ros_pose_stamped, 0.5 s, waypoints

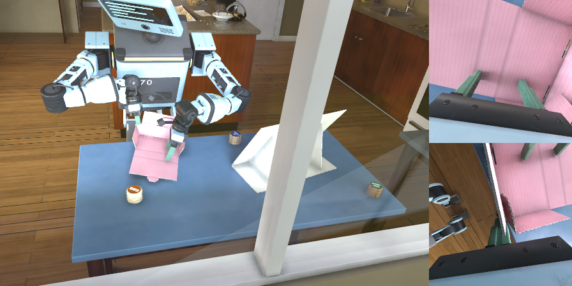R 359 -86 50, 28 13 -95, 95 -15 26, 0. L 518 21 22, -6 -33 -94, -99 16 0, 80. Base. Camera 1790 -167 882, -81 25 -53, 24 97 8
right_pose: {position: {x: 0.3588, y: -0.0864, z: 0.0501}, orientation: {x: 0.744, y: 0.650, z: 0.148, w: 0.044}}
right_gripper: {position: 0.0000}
left_pose: {position: {x: 0.5181, y: 0.0213, z: 0.0223}, orientation: {x: 0.638, y: -0.751, z: 0.110, w: 0.131}}
left_gripper: {position: 0.0797}
base: {forward: 0.0000, left: 0.0000, turn_left: 0.000}

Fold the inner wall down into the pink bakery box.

right_pose: {position: {x: 0.3602, y: -0.0896, z: 0.0392}, orientation: {x: 0.747, y: 0.645, z: 0.163, w: 0.020}}
right_gripper: {position: 0.0001}
left_pose: {position: {x: 0.5165, y: 0.0182, z: 0.0151}, orientation: {x: 0.639, y: -0.749, z: 0.113, w: 0.135}}
left_gripper: {position: 0.0800}
base: {forward: 0.0000, left: -0.0001, turn_left: 0.000}
